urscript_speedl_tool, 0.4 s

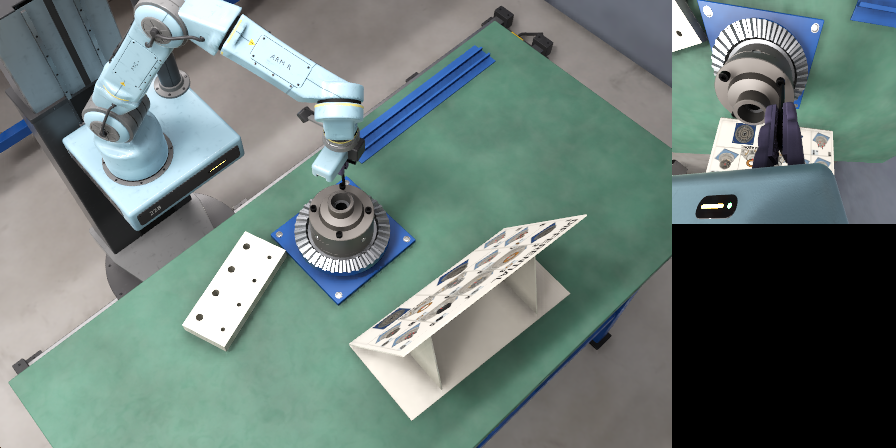R -36 1256 844, 0 100 0, 49 0 87, 5. Base. Camera 1453, -3 87 49, 100 4 0

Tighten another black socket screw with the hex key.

speedl(in_tool([0.001, -0.007, 0.002, 0.00, 0.00, 0.00]), a=5)
rq_move(255)
set_base([0.000, 0.000, 0.000])
